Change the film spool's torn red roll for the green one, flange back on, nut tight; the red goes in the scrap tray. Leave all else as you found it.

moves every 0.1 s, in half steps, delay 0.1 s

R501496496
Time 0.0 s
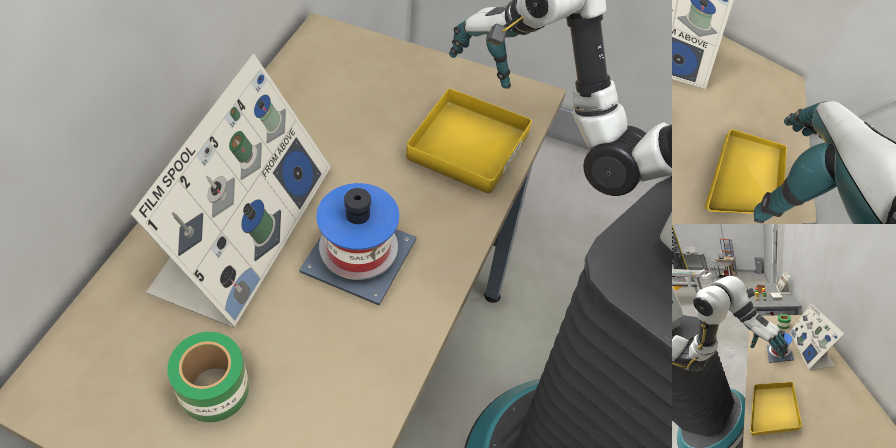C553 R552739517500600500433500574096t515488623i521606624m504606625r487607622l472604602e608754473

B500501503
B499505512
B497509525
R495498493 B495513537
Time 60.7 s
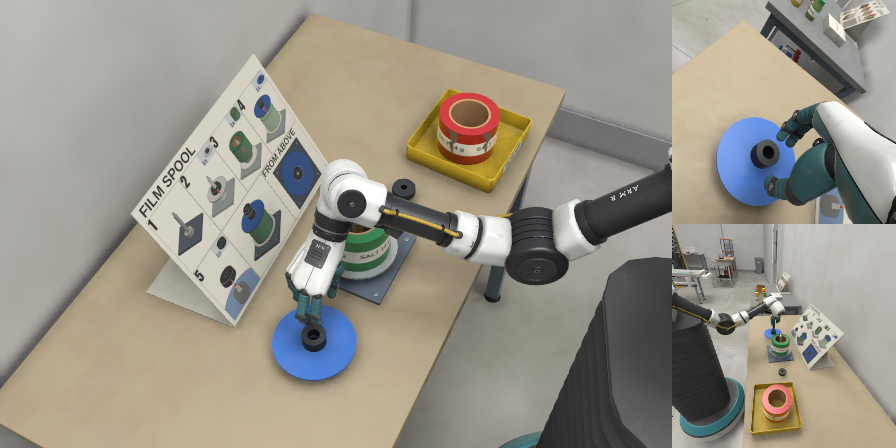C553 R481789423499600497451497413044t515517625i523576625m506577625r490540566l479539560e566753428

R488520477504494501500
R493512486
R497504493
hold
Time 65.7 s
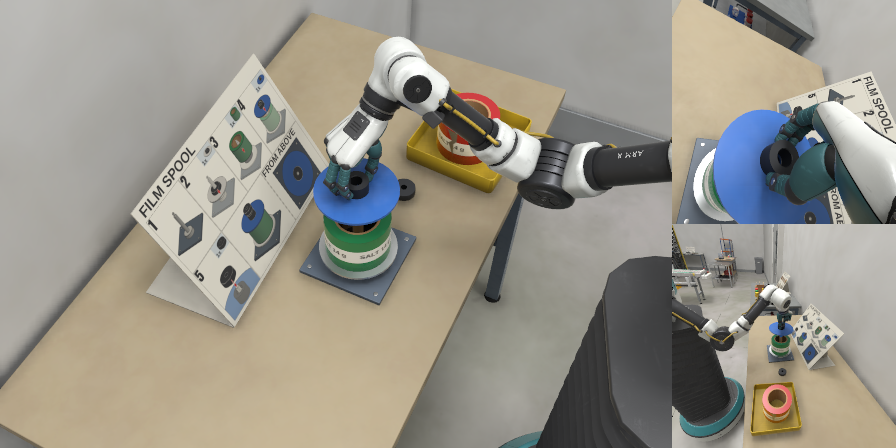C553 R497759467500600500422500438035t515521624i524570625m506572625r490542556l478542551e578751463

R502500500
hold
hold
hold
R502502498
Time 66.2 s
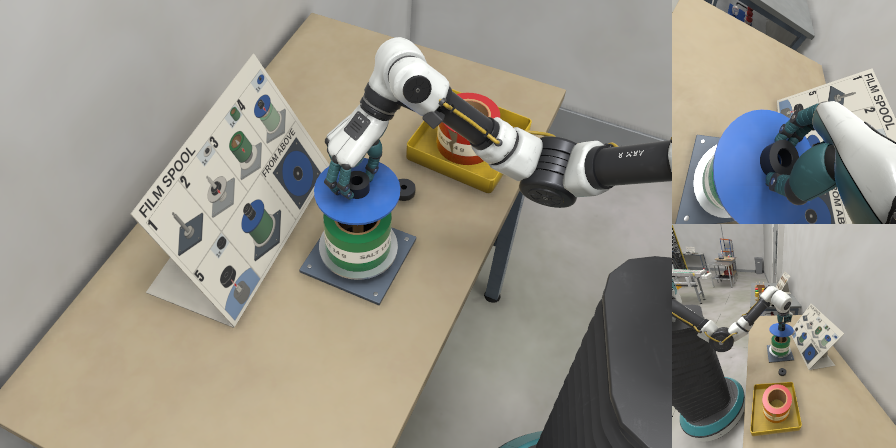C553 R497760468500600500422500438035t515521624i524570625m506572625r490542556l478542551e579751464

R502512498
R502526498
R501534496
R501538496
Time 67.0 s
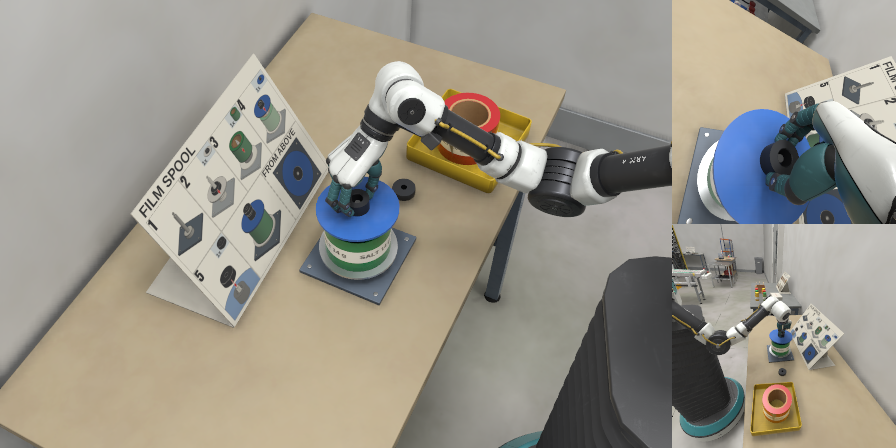C553 R497773468500600500422500437035t515521624i524570625m506572625r490542556l478542551e583756462

R502518498
R500510498
R500508498
hold
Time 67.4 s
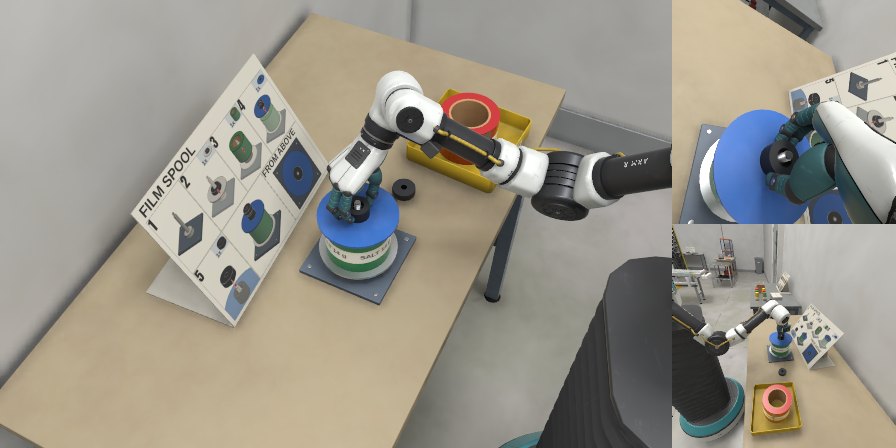C553 R497778468500600500422500437035t515521624i524570625m506572625r490542556l478542551e584757461

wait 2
R502498500t501524493i499488497m500488496r500501500
R502496500t500501500i500499500m500499500r500500499
Rt500498500i500502500m500502500r500499500
R502492498t500496500i499504500m500504500r500499500
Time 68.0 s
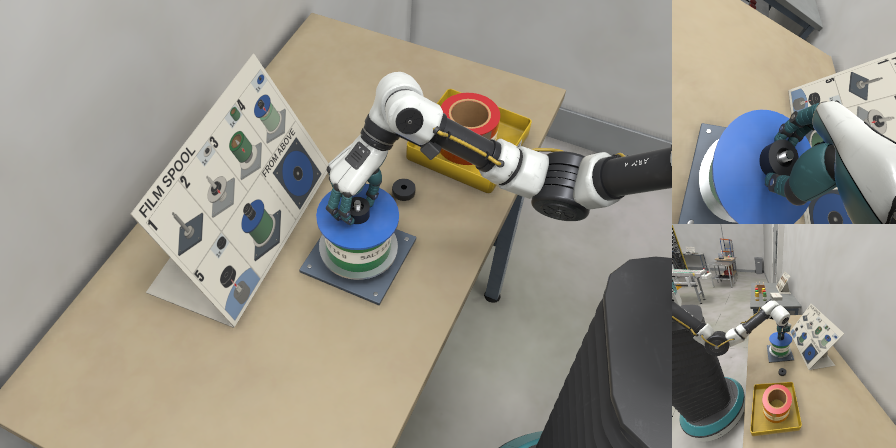C553 R497778468500600500422500437037t516520625i524571625m506573625r490542556l478542551e584757461

R502482498t500490499i499510500m500510500r500499502l500499501
R502472498500502500500t500478499i500524499m500523499r500499503l500499504
R501466506500510500500t500476500i500526500m500525500r500499507l500499503
R500464518500520500500t500484500i500517500m500516500l501499505
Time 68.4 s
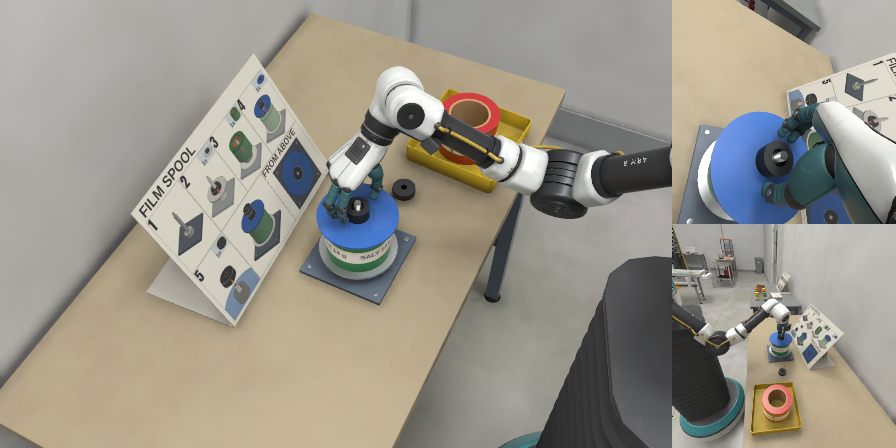C553 R497775468500600500421500439070t515505624i524589626m506589625r490541558l478540553e584756462

R499464543500538500500i500505500m500505500l500500503
R505472566500554500500i500499500r500500502l500500503
R515490585500556500500r500500502l500500502
R528508592500546500500t500501500r500500502
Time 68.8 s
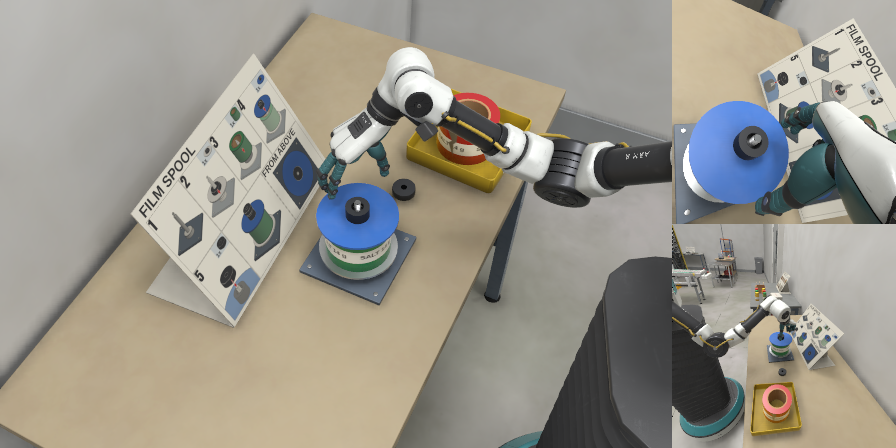C553 R497769479500600500406500465091t515494624i524599626m506599625r490540564l478540558e586755466

R541528586r500500502l501499502
R550544574502498500500
R555558560502478500500
R557566549500464500500
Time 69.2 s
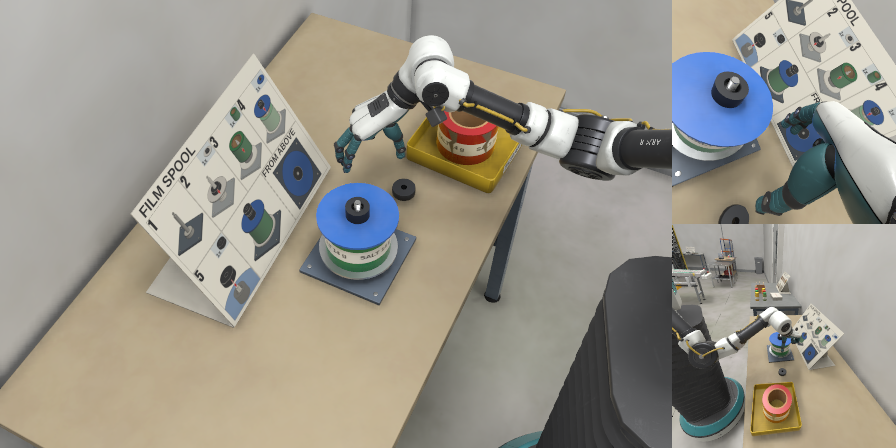C553 R506776497501600500403501476090t516495624i524599626m506599625r490540566l479539560e598752478

R552568535500458500500
R544564525500460502500
R536558516500466502500
R531552510500472500500
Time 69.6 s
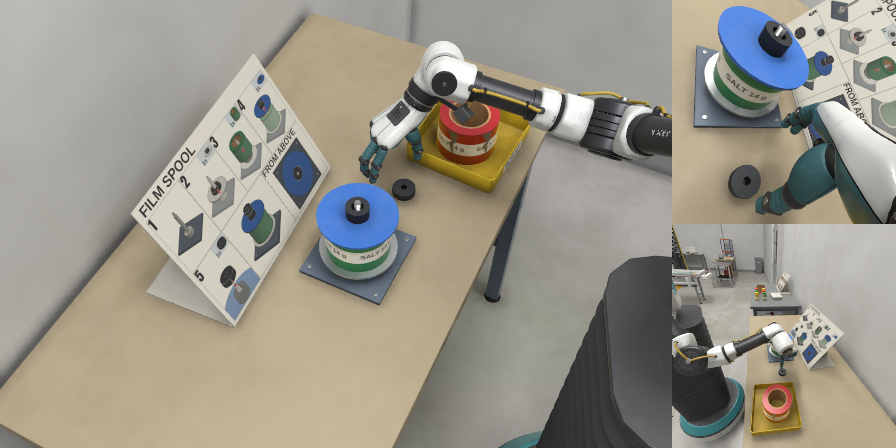C553 R516791504500600500414500450090t516495624i524599626m506599625r490540566l479539560e607749485

R522544504500480500500
R514534501500486500500
R508524500
R504516499
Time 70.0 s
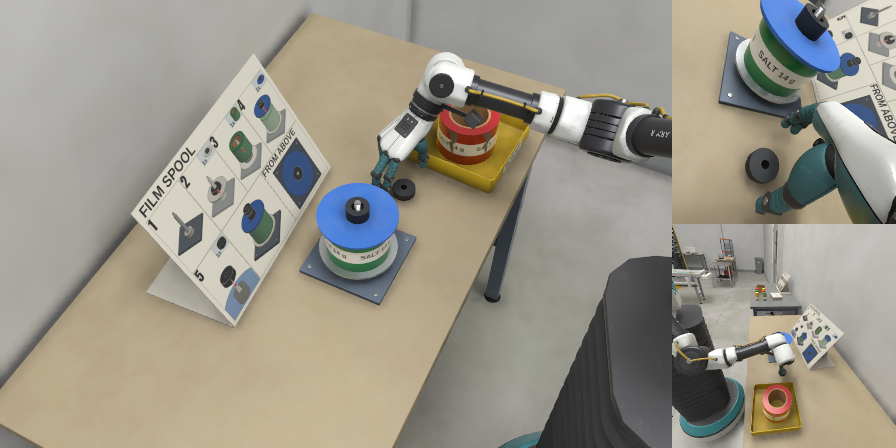C553 R520800506500600500421500438090t516495624i524599626m506599625r490540566l479539560e607749484

hold
hold
hold
hold
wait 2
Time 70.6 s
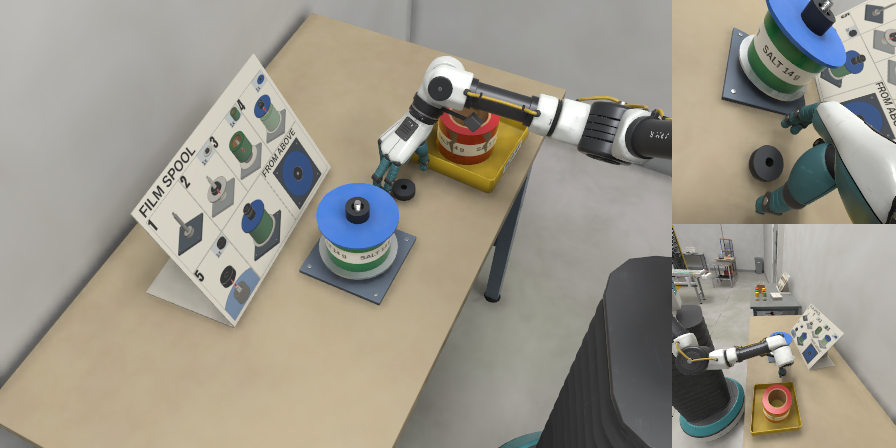C553 R520802506500600500421500438090t516495624i524599626m506599625r490540566l479539560e607750484

R500496498
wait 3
R503504496t499513500i500489500m500488500
R505514495
R505528495t500512500i500490500m500488500
R503534496t500511500i500490500m500488500
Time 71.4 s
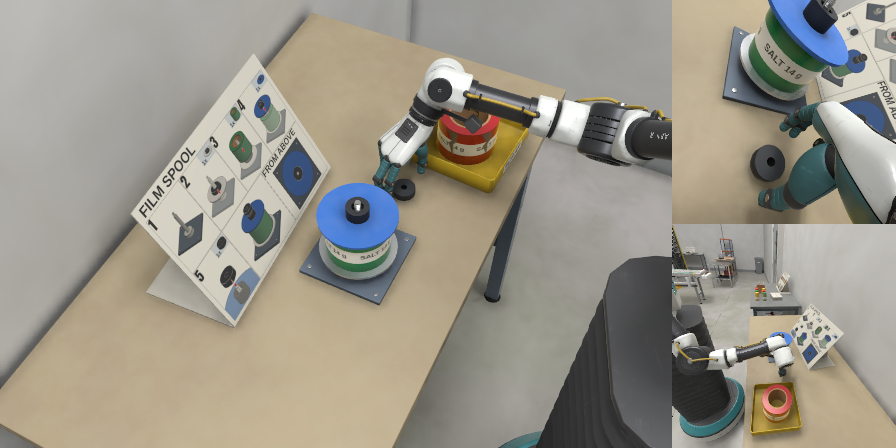C553 R520803505500600500421500438071t515504625i524591626m506590625r490540566l479539560e607750483

R502528498t500512500i500489500m500488500
R500518498502498500500t500511500i500489500m500488500
Rt500510500i500488500m500488500
Rt500501500i500492500m500498500
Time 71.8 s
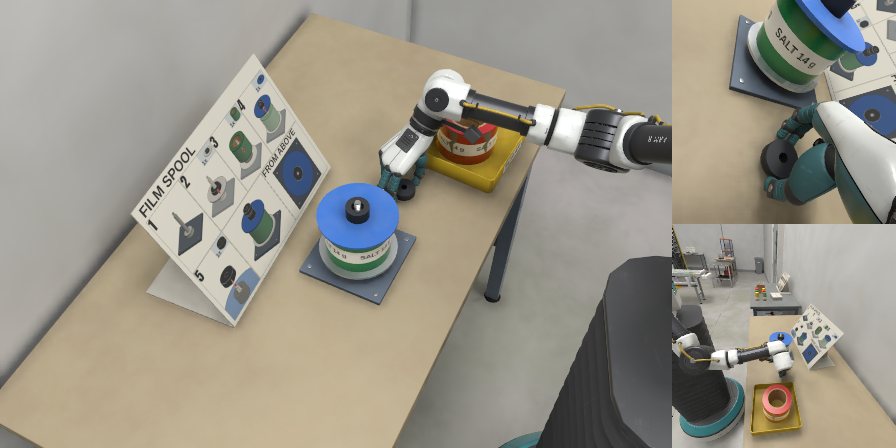C553 R521810505500600500422500438046t515517625i524578626m506576625r490540566l479539560e605752481

Rt501515497i499494498m500494497r500500499l500500499
Rt503533490i498488496m500486494r500500497l500500497
Rt505546482i498481494m500480492l501500497
Rt504543483i498479494r500500497
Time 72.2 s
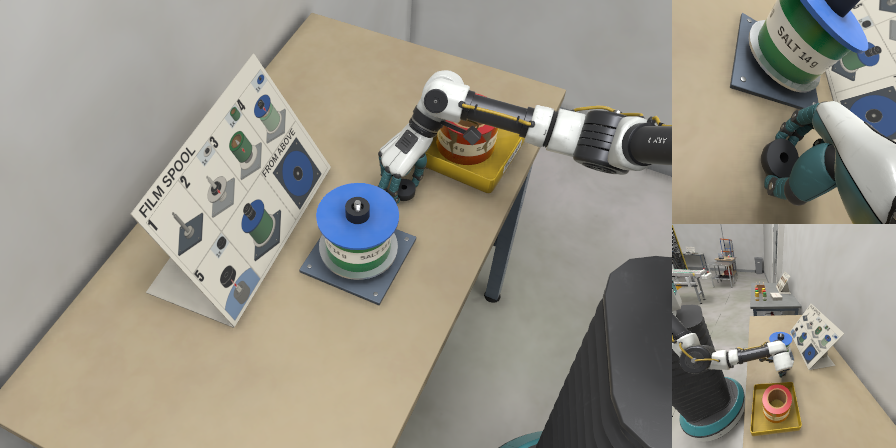C553 R521810505500600500422500438041t515519624i524575625m506574625r490540565l479539559e605752481

R503496496t504544482i497476493m499476491r500500497l501501497
R503490496t503537487i497480495m499479493
R501478496t502531490i498483496m499482495r500500497
R499460496r500500497l500500498
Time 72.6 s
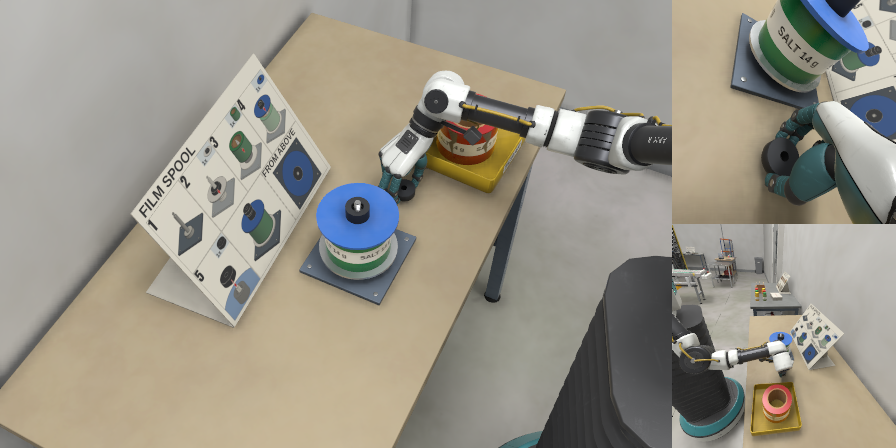C553 R521810505500600500422500438039t516520624i524574625m505574625r491540561l479540555e605752481

R496442489500502500500t502532490l500500498
R492424480r499501497l500500498
R488410471
R481404463498502500500
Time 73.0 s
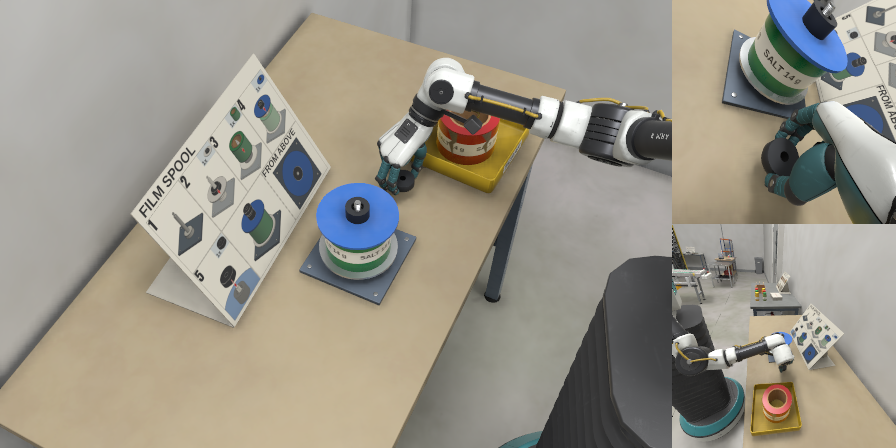C553 R520799504500600501421500438039t516520624i525574625m505574625r491540558l479540553e608750484

R476402456r500501499l500501499
R473404452
R470408447500502500500
R467416442m501482494r500502499l500501499
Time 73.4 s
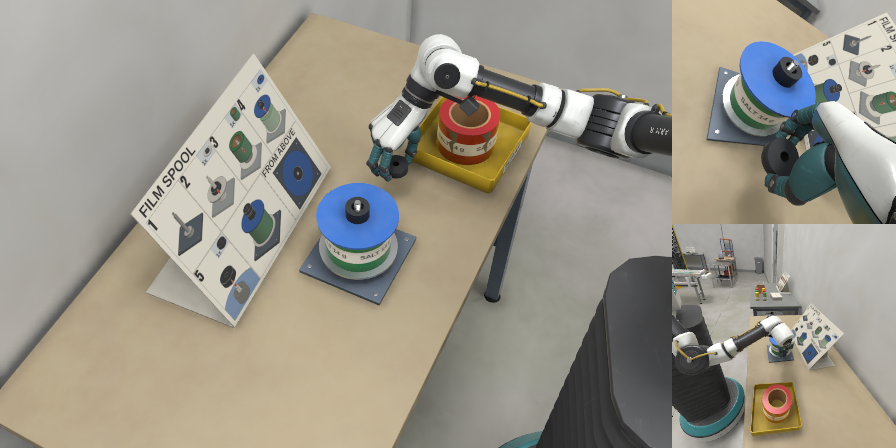C553 R515780495500600500421500439039t516520624i525574625m505574625r490541557l479541551e605747485

R462422435
R461436433
R459454430
R462474435
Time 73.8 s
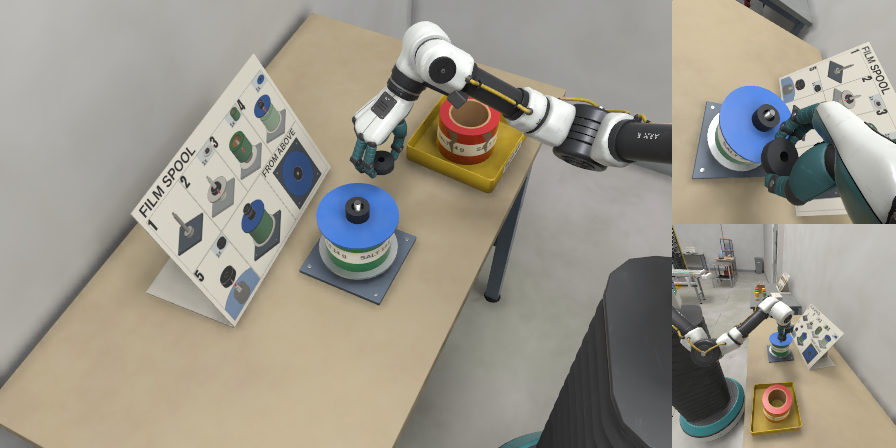C553 R507764483500600500420500440040t515520624i525574625m507574625r490543556l478542551e594749479

R465490442
R473504454
R479514463
R487516475
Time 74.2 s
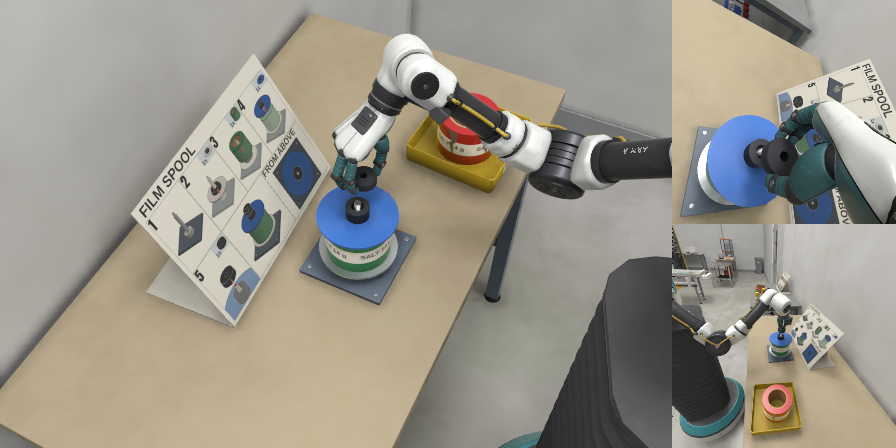C553 R499762471500600500420500440040t515520624i525574625m507574625r490543556l478542551e583752467

R493514484
R497508493
R501502496500498500500
hold
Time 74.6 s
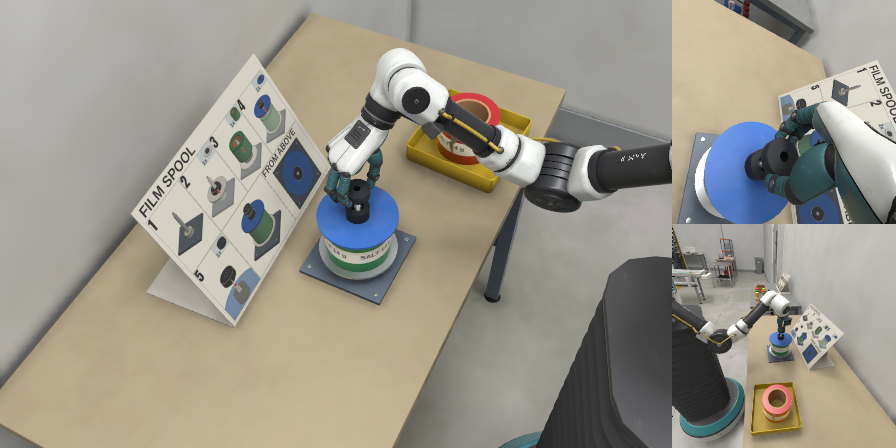C553 R497766468500600500420500440040t515520624i525574625m507574625r490543556l478542551e581754463

hold
hold
R503502496
R502508498
R502514498
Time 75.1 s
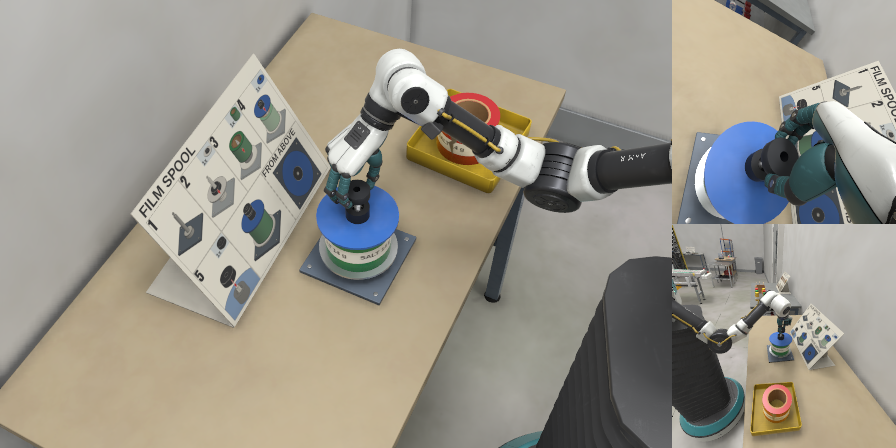C553 R497766468500600500421500439040t515520624i525574625m507574625r490543556l478542551e581754463

R502514498
R503510496
R503506496500504502500
R503502496502526502500
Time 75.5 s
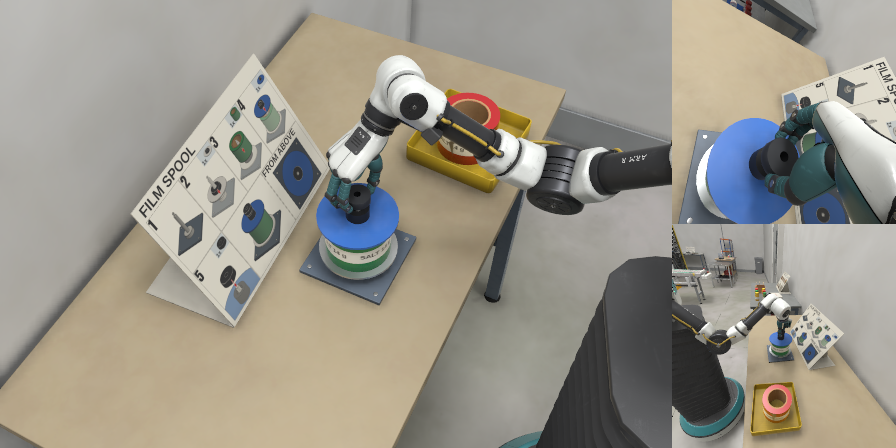C553 R497770468500600500421500439040t515520624i525574625m507574625r490543556l478542551e582755462

R502498498502552500500
R501498496500578500500t504537487i496481496m499480493
R501498496500596500500t504536488i496482496
R500498498500604500500t504535488m499481493
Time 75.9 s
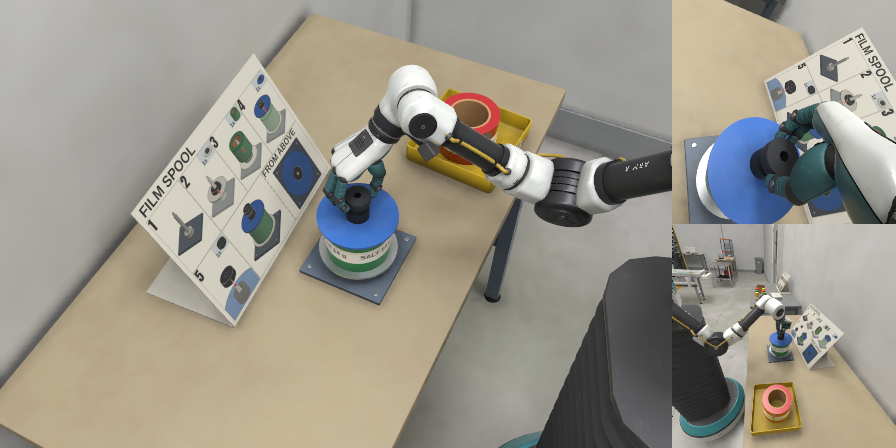C553 R497770468500600500405500469039t515520624i525574625m507574625r490543556l478542551e586760457

R500498498500604500500t504539486i497480495m499479492
R501498496502588500500t504543483i498477494m499477491
R501496496502570500500t504545481i498476493
R502492498502540498500m500476490
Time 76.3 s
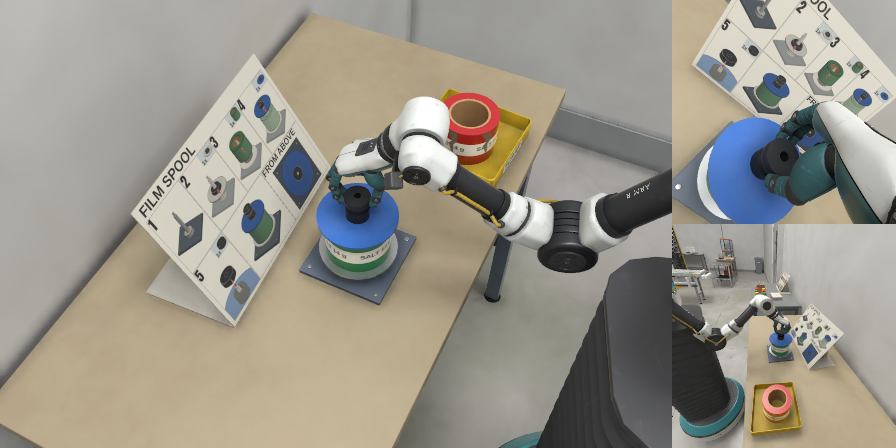C553 R497770468500600499407500538039t515520624i524574625m506574625r490543556l478542551e583765439

R502488498500516498500m500476491
R502486498t506543482i496477494
Rt506542483i496479494m499477491
Rt506540485i496480495m499478492
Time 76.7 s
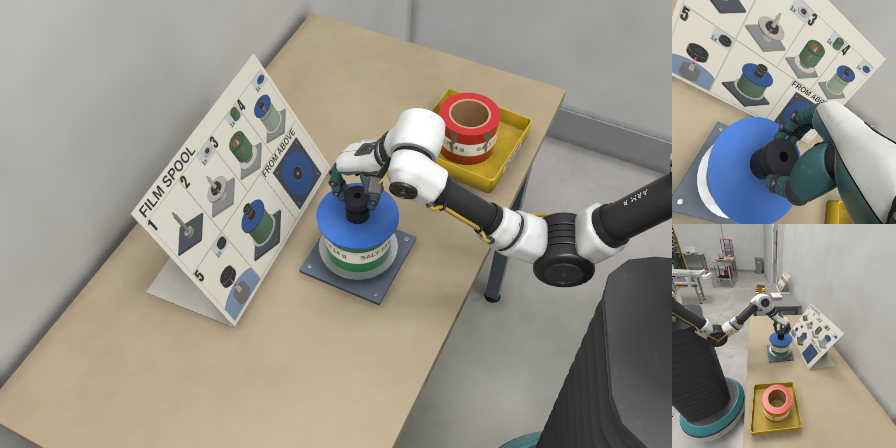C553 R497770468501600499416501554039t514520624i525574625m507574625r490543556l478542551e581764434

Rt505538486i497480495m499479492
Rt504537487i497481495m499480493
Rt504536487
Rt504535488
R500490498t502519496i498490498m499490497
R500492498t500501500i501500500m500499500
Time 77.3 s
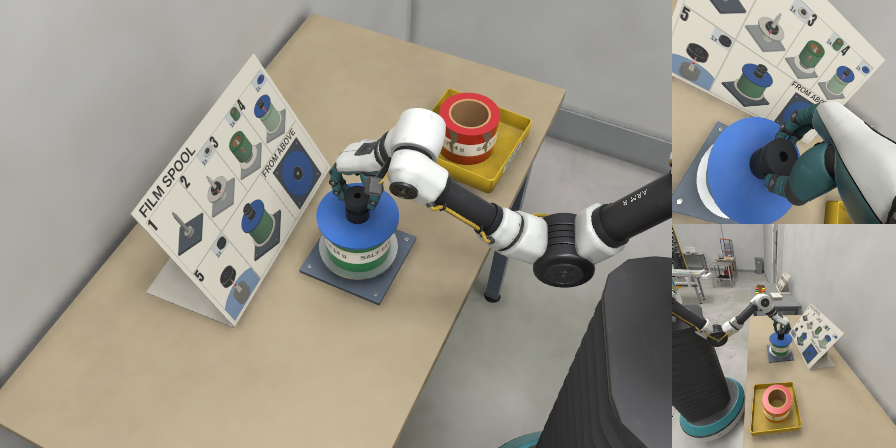C553 R497770468501600500416501554040t515520624i524574626m507574625r490543556l478542551e581764433

R500494498t500498500i500502500m500502500
R500496498t500497500i500504500m501504500
R503500496t500490499i499510500m500510500r500499502l500499501
R502504498t500487499i499511500m500513500r500497503l501497503
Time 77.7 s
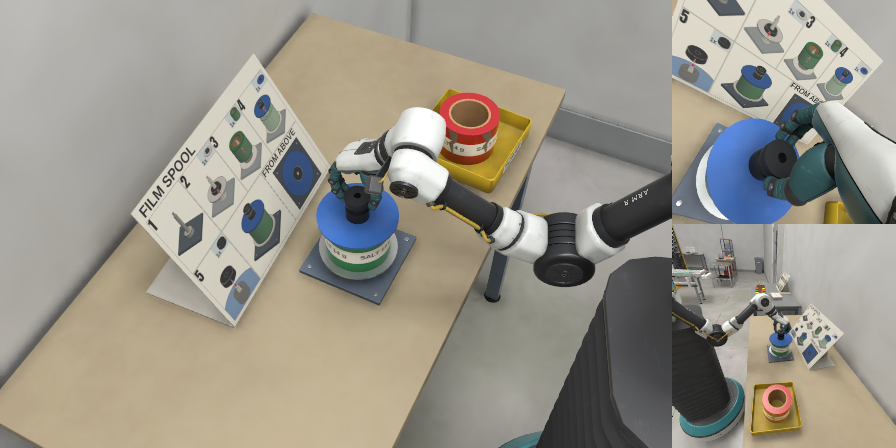C553 R497769468500600500416500554047t515516625i524577626m507577626r490543556l478542551e581764434

R482504498t500491500i500507500m500507500r500498506l500499504
R449500498t500498500r500499504l500499503
R432496502t500502500r500500503l500499506
R440496514t500505500r500501504
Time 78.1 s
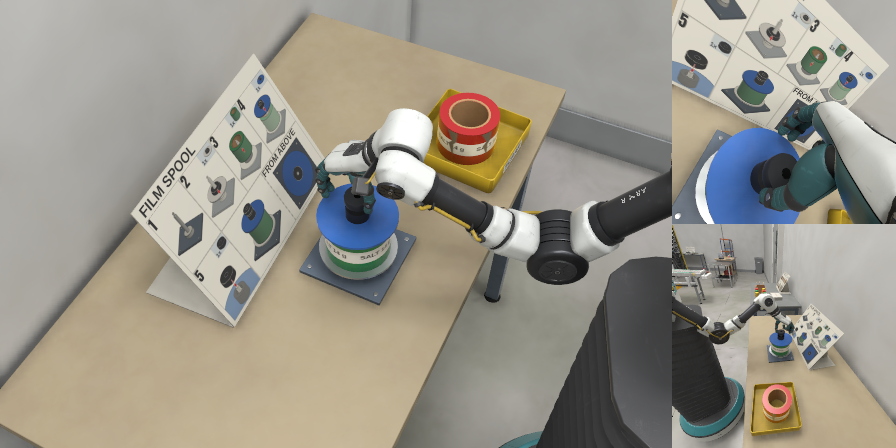C553 R491770468501600499416501554071t516500624i524586626m507586626r490540561l478540555e577762433

R459496532t497511501i499499500m499499500
R484498550t493511501r500500502
R512498551t492509500r500500502
R538498543t488505499r500499501
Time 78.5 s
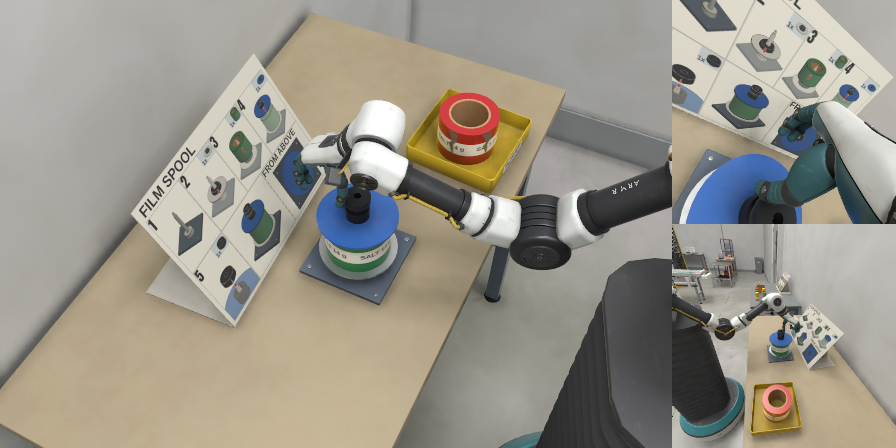C553 R482770474501600499416501555058t522512625i523585626m506586626r490541565l478539559e571756437

R554500517502498500500t490498499
R557500489t493492500
R543500462t498490500
R519500447t501489500
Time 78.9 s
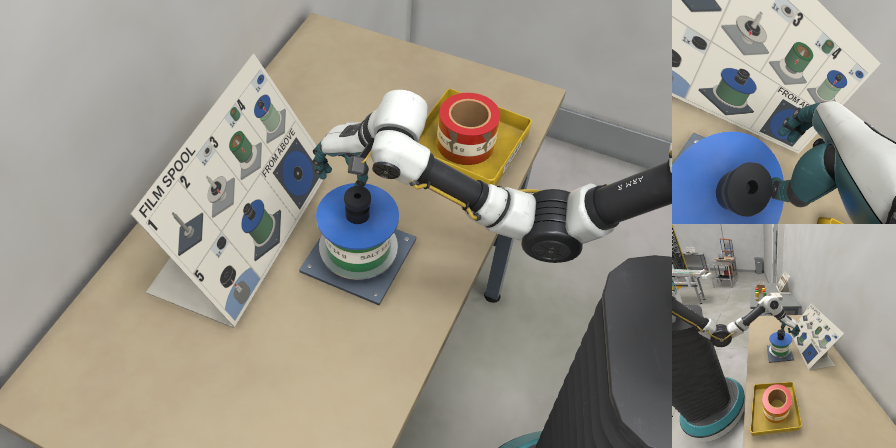C553 R492770478500600500416500554054t508516624i523585626m506586626r490540566l478539559e577760442

R493500445t506490500
R469500453t511494501
R452498474t515501502
R442498502t517508502
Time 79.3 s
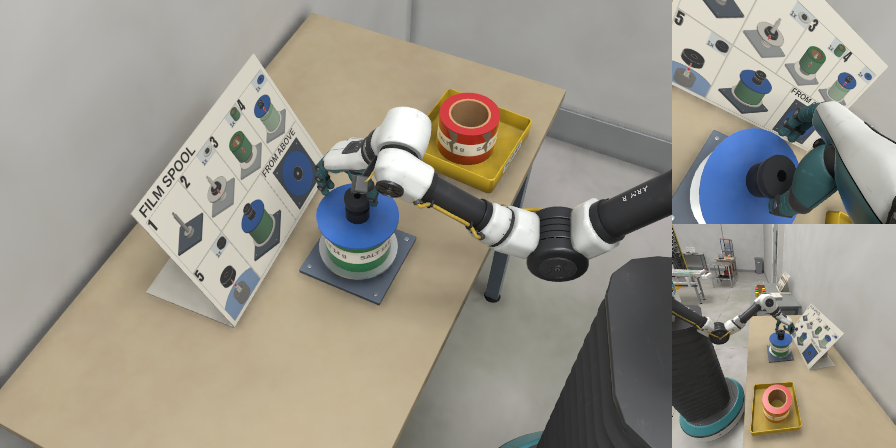C553 R491770468501600500416501554074t506497623i523585626m506585626r490540566l478539559e577762434

R452500533t510513501
R479502553t502514500
R509500553t497512500
R539498539t495506500
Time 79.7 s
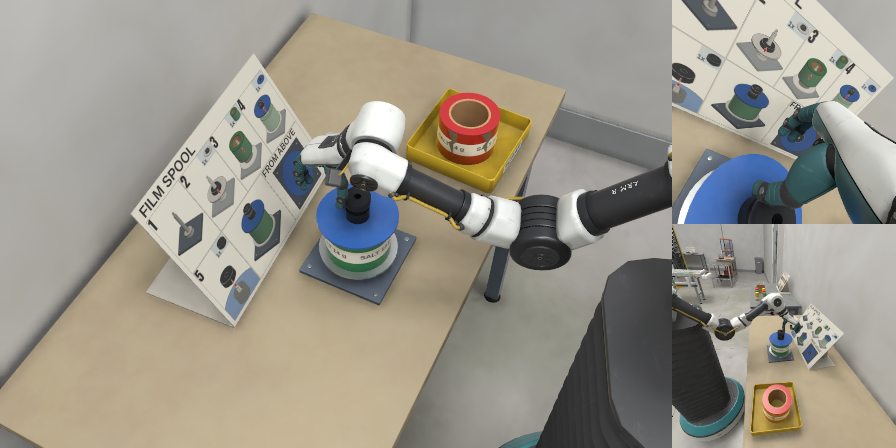C553 R482771474501600500416501554060t526510624i523585626m506585626r490540566l478539559e571756437

R556498516t493500500
R559500490t491493501
R547502463t491485501
R524504444t495479501
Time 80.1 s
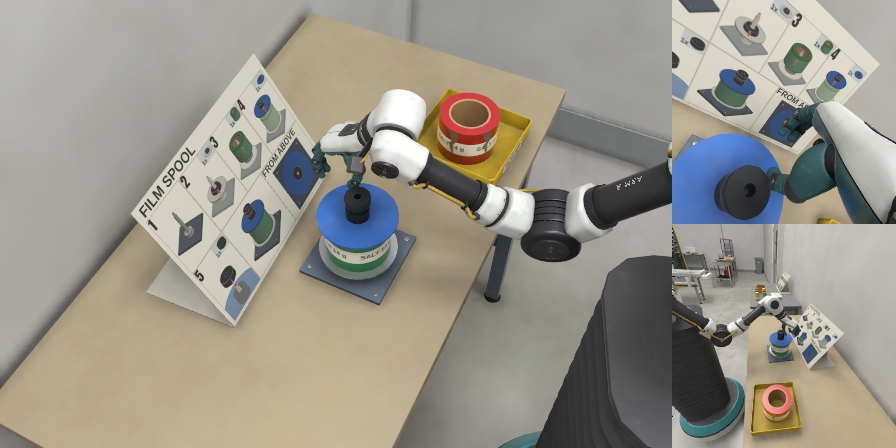C553 R492770479500600501416500554045t513526623i523585626m506585626r490540566l478539559e577760442

R494504440t502479501
R468502446t510485501
R453502472t515496501
R444502505t516504501
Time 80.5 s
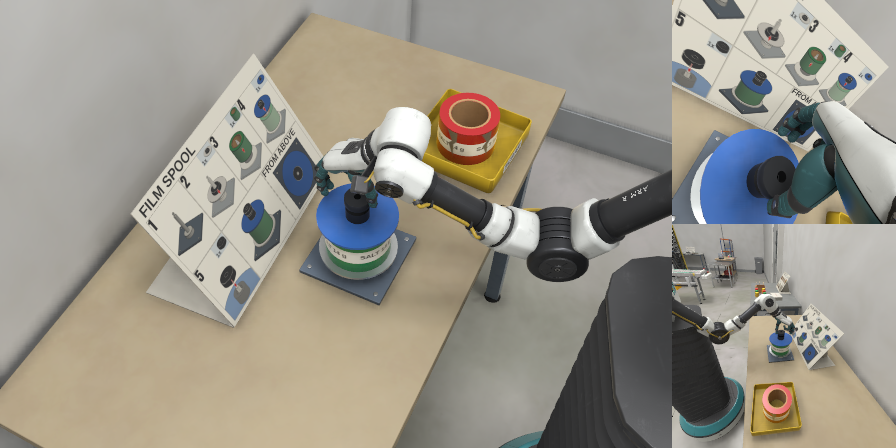C553 R491770468501600500416500554074t507496623i523585626m506585626r490540566l478539559e577761434

R456502534t509509501
R481500551t502510501
R512498551t497510500
R539498541t495507500
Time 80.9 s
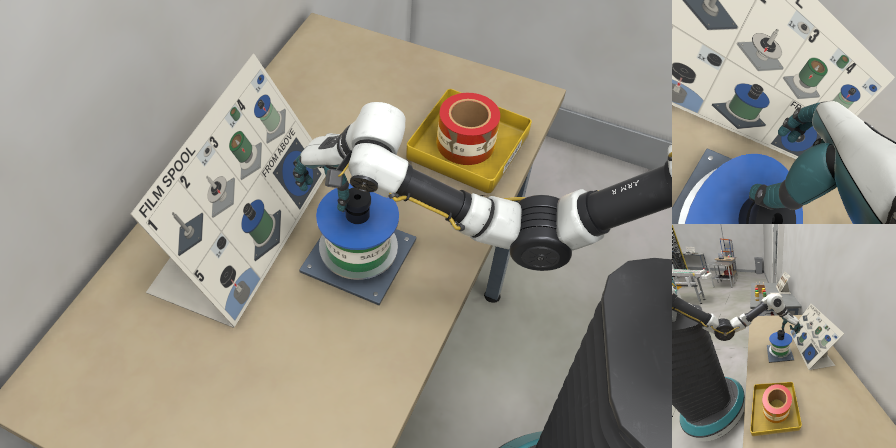C553 R482771474500600500416501554065t528506624i523585626m506585626r490540566l478539559e571757437

R556500518t492501500
R559502490t490492501
R558506459t487484501
R551508429t491476501
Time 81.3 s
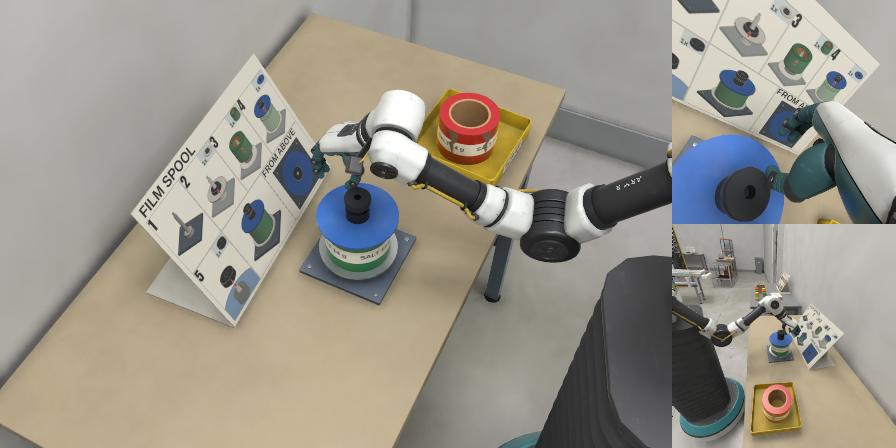C553 R491770479500600501416499555043t515528622i523585626m506585626r490540566l478539559e577760442

R536508424t499474501
R514502454t506484500
R502500488t505499501
Rt504506501
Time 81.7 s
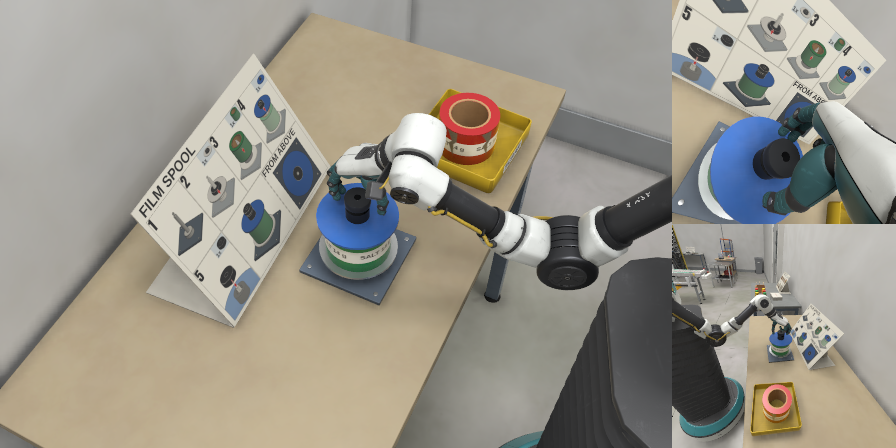C553 R497771467500600501416500554071t511500623i523585626m506585626r490540566l478539559e581765433

Rt503508501
hold
hold
R504494491
